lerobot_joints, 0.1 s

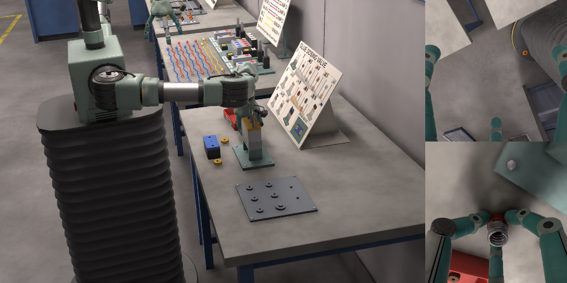R joints 86 19 -98 90 -123 96 47, 515 -58 15, 0 0 -100, -100 8 0, 25, tips 0 -18 147, 19 11 146, -19 11 146. L joints -3 125 28 123 -82 107 -82, 304 337 323, 0 0 -100, 0 -100 0, 142, tips 0 82 147, 71 -41 147, -71 -41 147. Torso joints 355. Base. Camera 21 -1684 864, 19 87 -45, 97 -25 -7
{"right_j1.pos": 86.2, "right_j2.pos": 19.2, "right_j3.pos": -98.4, "right_j4.pos": 89.7, "right_j5.pos": -122.9, "right_j6.pos": 96.1, "right_j7.pos": 46.6, "right_grip.pos": 18, "right_thumb_x.pos": 0.0, "right_thumb_y.pos": -18.4, "right_thumb_z.pos": 146.7, "right_index_x.pos": 18.6, "right_index_y.pos": 10.7, "right_index_z.pos": 146.4, "right_middle_x.pos": -18.8, "right_middle_y.pos": 11.0, "right_middle_z.pos": 146.4, "left_j1.pos": -3.0, "left_j2.pos": 125.5, "left_j3.pos": 27.9, "left_j4.pos": 122.9, "left_j5.pos": -81.9, "left_j6.pos": 106.5, "left_j7.pos": -81.5, "left_grip.pos": 100, "left_thumb_x.pos": 0.0, "left_thumb_y.pos": 82.0, "left_thumb_z.pos": 146.6, "left_index_x.pos": 71.1, "left_index_y.pos": -41.1, "left_index_z.pos": 146.5, "left_middle_x.pos": -71.1, "left_middle_y.pos": -41.0, "left_middle_z.pos": 146.5, "t1.pos": 354.8, "forward.pos": 0.0, "left.pos": 0.0, "turn_left.pos": 0.0}

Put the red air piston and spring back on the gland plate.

{"right_j1.pos": 86.1, "right_j2.pos": 19.2, "right_j3.pos": -98.4, "right_j4.pos": 89.7, "right_j5.pos": -122.9, "right_j6.pos": 96.0, "right_j7.pos": 46.7, "right_grip.pos": 6, "right_thumb_x.pos": 0.0, "right_thumb_y.pos": -11.0, "right_thumb_z.pos": 142.9, "right_index_x.pos": 8.6, "right_index_y.pos": 4.7, "right_index_z.pos": 141.4, "right_middle_x.pos": -8.8, "right_middle_y.pos": 4.9, "right_middle_z.pos": 141.4, "left_j1.pos": -3.0, "left_j2.pos": 125.5, "left_j3.pos": 28.0, "left_j4.pos": 122.9, "left_j5.pos": -81.9, "left_j6.pos": 106.5, "left_j7.pos": -81.5, "left_grip.pos": 100, "left_thumb_x.pos": 0.0, "left_thumb_y.pos": 82.0, "left_thumb_z.pos": 146.6, "left_index_x.pos": 71.1, "left_index_y.pos": -41.1, "left_index_z.pos": 146.5, "left_middle_x.pos": -71.1, "left_middle_y.pos": -41.0, "left_middle_z.pos": 146.5, "t1.pos": 354.7, "forward.pos": 0.1, "left.pos": 0.0, "turn_left.pos": 0.0}
